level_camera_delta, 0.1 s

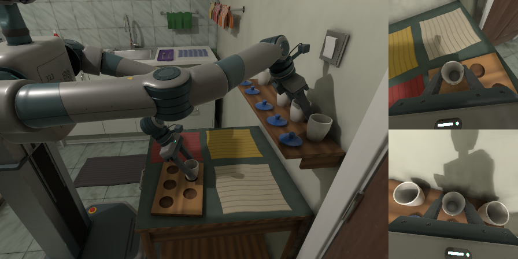R 371 352 653, 58 81 10, 16 0 -99, 60. L -13 615 640, 58 81 -11, -19 0 -98, 60. Base. Camera 1437, -1 54 84, 100 2 0

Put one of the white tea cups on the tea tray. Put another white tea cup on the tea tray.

R500500500500500500496 L499508501500500500496
